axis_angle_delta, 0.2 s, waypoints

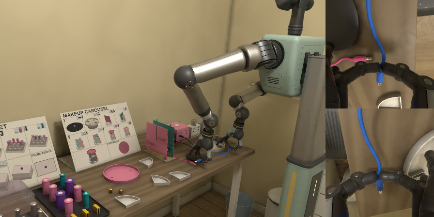R 307 23 823, 20 0 -98, 97 17 20, 1, tips 0 -12 129, 23 79 145, 0 7 130, -23 79 145. L 297 290 823, 14 0 -99, -97 18 -14, 0, tips 0 12 129, 23 -80 145, 0 -6 130, -23 -80 145. Base. Camera -628 1398 1492, 72 -64 -27, -65 -76 6

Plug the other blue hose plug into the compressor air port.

right position: 0.6 -0.4 1.7; rotation: -0.03 0.02 1.00 2.0; gripper: 0.0; thumb: 0.0 0.4 -0.2; index: 0.0 0.0 0.0; middle: 0.0 -0.7 -0.4; ring: 0.0 0.0 0.0
left position: 1.2 -0.9 1.7; rotation: 0.12 0.11 -0.99 6.1; gripper: 0.0; thumb: 0.0 -0.9 -0.6; index: 0.0 0.0 0.0; middle: 0.0 1.5 -1.1; ring: 0.0 0.0 0.0
base: 0.0 0.0 0.0
